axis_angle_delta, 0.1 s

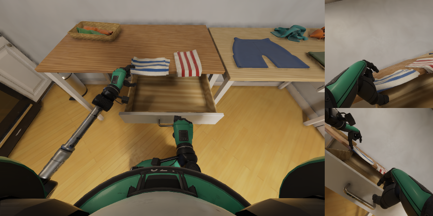R 327 -64 809, 62 0 -79, 79 1 62, 15, tips 15 26 124, 15 68 125, 6 43 74, -10 40 66, -22 40 59. L 575 153 875, 69 -42 -58, -64 0 -76, 50, tips 15 -2 125, 15 -91 126, 7 -44 75, -10 -40 66, -22 -39 59. Base. Head 0 52. Camera 125 0 1284, 52 0 -86, 0 -100 0

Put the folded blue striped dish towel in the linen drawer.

right position: -0.1 0.0 0.7; rotation: -0.51 0.84 -0.20 0.1; thumb: 0.0 0.0 0.0; index: 0.0 0.0 0.0; middle: 0.0 0.0 0.0; ring: 0.0 0.1 0.0; little: 0.0 0.0 0.0
left position: 0.0 0.0 0.0; rotation: 0.23 0.96 0.15 0.1; gripper: 4.9; thumb: 0.0 0.0 0.0; index: 0.0 0.0 0.0; middle: 0.0 0.1 -0.1; ring: 0.0 0.0 0.0; little: 0.0 0.0 0.0
base: 0.0 0.0 0.0
head: 0.1 -0.1
